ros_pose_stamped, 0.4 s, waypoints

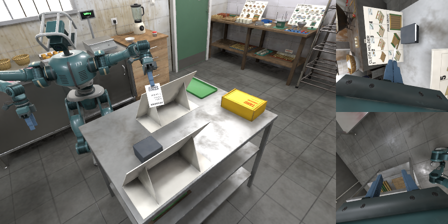R 490 -231 980, 25 2 -97, -97 -7 -25, 52. L 673 426 1165, 70 -5 -71, -71 5 -71, 0. Base. Camera 1524 225 1634, -76 25 -60, 35 93 -6
right_pose: {position: {x: 0.4898, y: -0.2313, z: 0.9800}, orientation: {x: -0.726, y: 0.676, z: -0.084, w: 0.093}}
right_gripper: {position: 0.0519}
left_pose: {position: {x: 0.6728, y: 0.4263, z: 1.1653}, orientation: {x: -0.630, y: 0.676, z: -0.280, w: 0.260}}
left_gripper: {position: 0.0000}
base: {forward: 0.0000, left: 0.0000, turn_left: 0.000}

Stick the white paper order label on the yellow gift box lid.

left_pose: {position: {x: 0.6728, y: 0.4267, z: 1.1651}, orientation: {x: -0.630, y: 0.676, z: -0.281, w: 0.260}}
base: {forward: -0.0148, left: 0.0299, turn_left: -0.013}
